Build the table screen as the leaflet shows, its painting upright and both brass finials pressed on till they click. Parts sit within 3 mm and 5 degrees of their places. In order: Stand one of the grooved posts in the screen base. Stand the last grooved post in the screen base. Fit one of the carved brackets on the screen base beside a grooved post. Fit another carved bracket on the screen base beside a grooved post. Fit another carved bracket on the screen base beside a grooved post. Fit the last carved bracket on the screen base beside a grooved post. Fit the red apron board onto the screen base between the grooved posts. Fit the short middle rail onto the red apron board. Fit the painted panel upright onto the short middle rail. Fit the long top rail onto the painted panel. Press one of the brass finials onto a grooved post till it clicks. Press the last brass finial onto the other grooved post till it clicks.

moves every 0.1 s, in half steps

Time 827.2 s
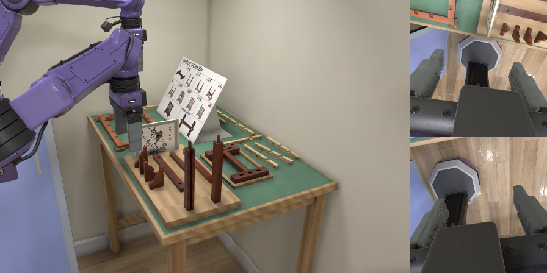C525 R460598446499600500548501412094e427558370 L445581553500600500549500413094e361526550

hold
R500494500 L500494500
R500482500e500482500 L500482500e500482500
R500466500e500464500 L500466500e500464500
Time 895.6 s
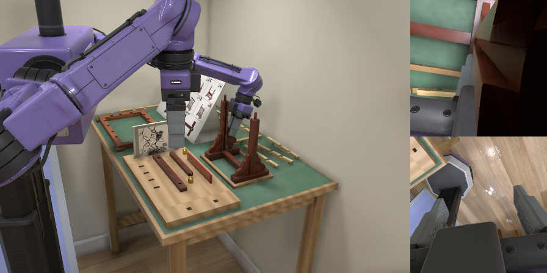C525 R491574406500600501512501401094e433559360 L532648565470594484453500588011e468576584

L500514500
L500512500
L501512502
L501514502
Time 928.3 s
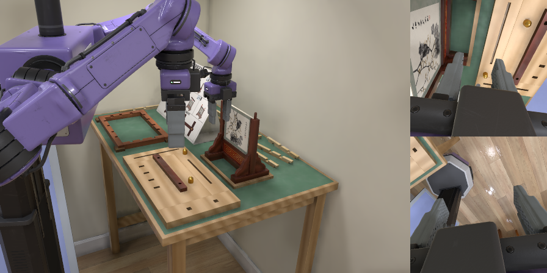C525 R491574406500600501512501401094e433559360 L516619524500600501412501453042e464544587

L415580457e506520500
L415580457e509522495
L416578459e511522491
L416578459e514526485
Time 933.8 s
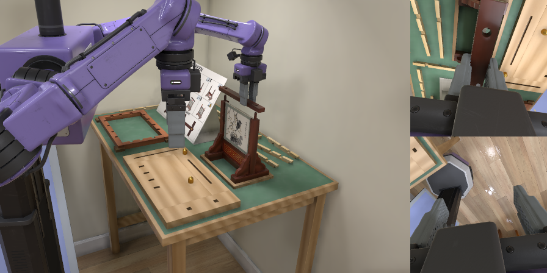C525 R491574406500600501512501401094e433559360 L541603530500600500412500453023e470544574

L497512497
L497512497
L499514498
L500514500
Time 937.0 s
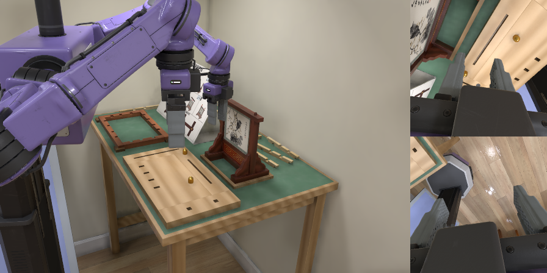C525 R491574406499600501512501401094e433559360 L515618521500600500435500424038e464539584

L439578455500458500500e511506479
L442580452500458500500e516508473
L444580451500458500500e519510464
L448580450498458501500e520510459
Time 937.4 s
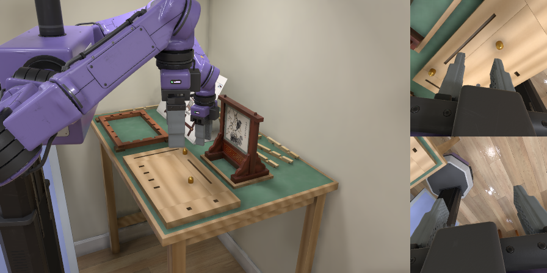C525 R491574406500600501512501401094e433558360 L504632512500600500457500409038e467540579

L452580451498460501500e521518455
L459580456500464500500e522524452
L467574465499474498500
L476568476499484498500
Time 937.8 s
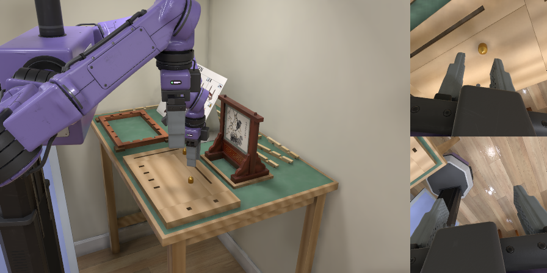C525 R491574406499600501512501401094e433559360 L497646504500600500477500403038e471544570

L485548486
L493526492
hold
hold
hold
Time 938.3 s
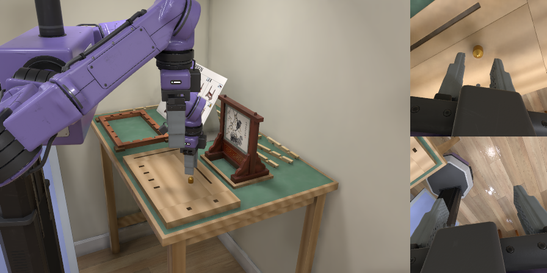C525 R491574406500600501512501401094e433559360 L496651503500600500479500402038e472547567

L500514503
L500530503
L498544501e509532492
L502548499e509536492
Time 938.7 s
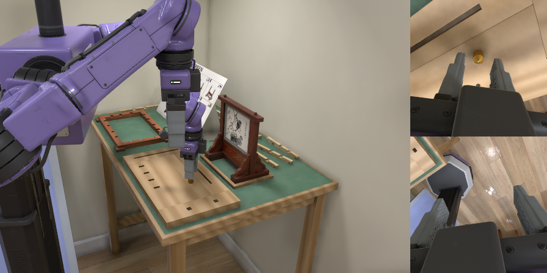C525 R491574406500600501512501401094e433559360 L496657503500600500479500402038e473549566

L500544500
L501534502
L498520501
hold
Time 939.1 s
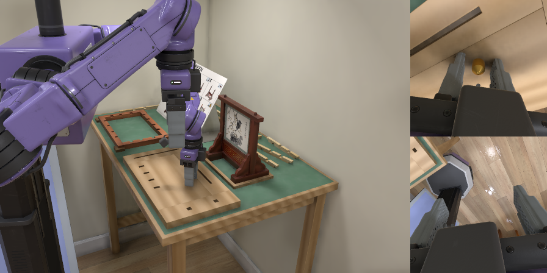C525 R491574406500600501512501401094e433559360 L496663503500600500479500402038e474554565

L500502500
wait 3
L500500500500500500462
hold
hold
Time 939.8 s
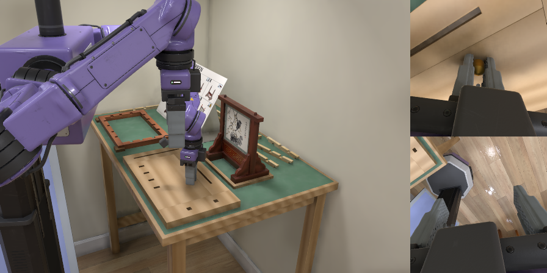C525 R491574406500600501512501401094e433559360 L496663503500600500479500402017e474554565

hold
L500496500
L501478502
L504456502
L518432508e490464522
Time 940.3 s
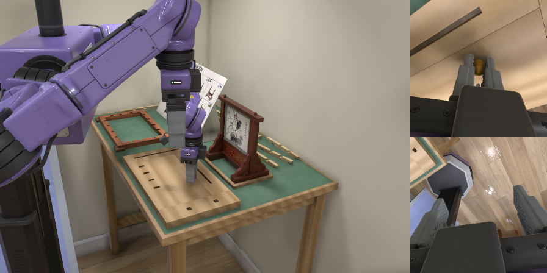C525 R492574406499600501512501401094e433559360 L497659503500600500479500402016e473552565

L534416518e487462530
L556410528e485466534
L571410533e487470530
L578410535e487476525
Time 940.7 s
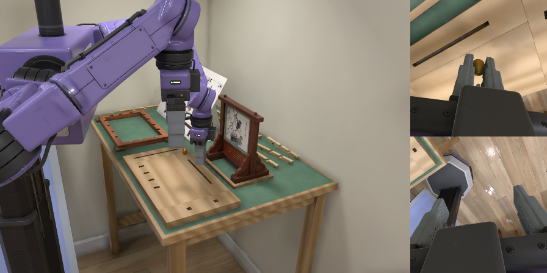C525 R491574406500600501512501401094e433559360 L505644507500600500478500402016e471545571

L578408535e489476518
L576404529e491476508
L574400523e493476498
L571398520e496478490
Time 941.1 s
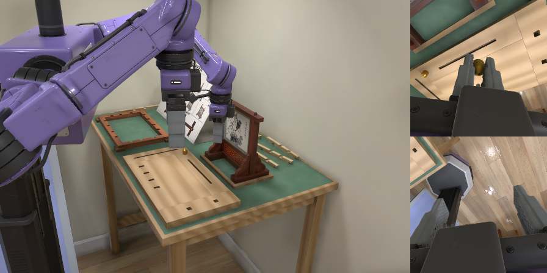C525 R491574406500600501512501401094e433559360 L519626513500600500479499402016e469541573

L572400519e498480483
L578406517e503488470
L585414516e511500455
L587432514e518516444
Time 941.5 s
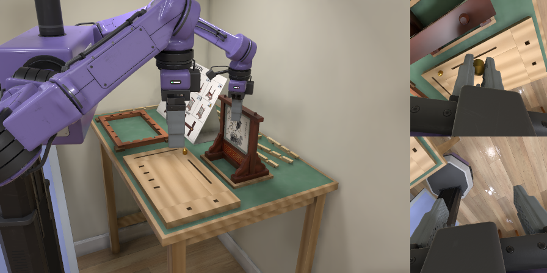C525 R491574406500600501512501401094e433559360 L533609516499600500479500402016e470539568

L584454514
L566480511
L546496510
L524502506
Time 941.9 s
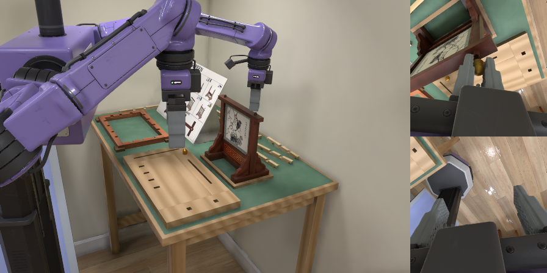C525 R492574406500600501512501401094e433559360 L546603518499600500478499402016e473544558

hold
hold
L500500500
hold
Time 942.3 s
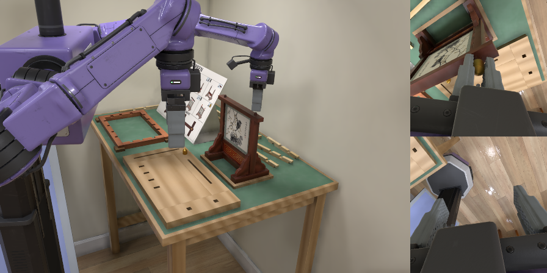C525 R491574406500600501512501401094e433559360 L547603519500600500479500402016e473544557

hold
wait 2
L498502501
L498506501
L498510501
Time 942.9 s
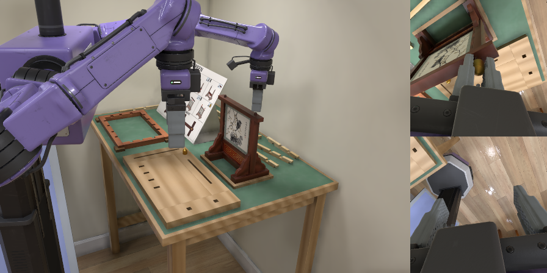C525 R491574406500600501512501401094e433559360 L547604519500600500479500402016e473545557

L497512500
L497512500
L497512500
L498512501
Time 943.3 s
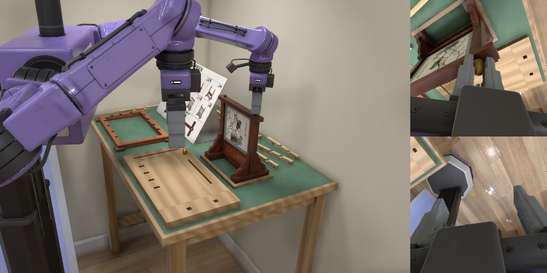C525 R491574406500600501512501401094e433559360 L547606519500600500479500402016e473545558

L500512500
L500512500
L500510500
L498508501
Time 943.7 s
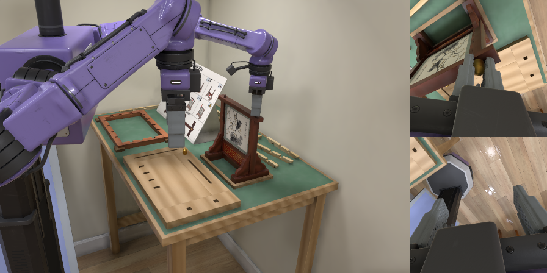C525 R491574406500600501512501401094e433559360 L547608518500600500479500402016e473546558

L498504501
hold
hold
R501496502 L501500502500500500500
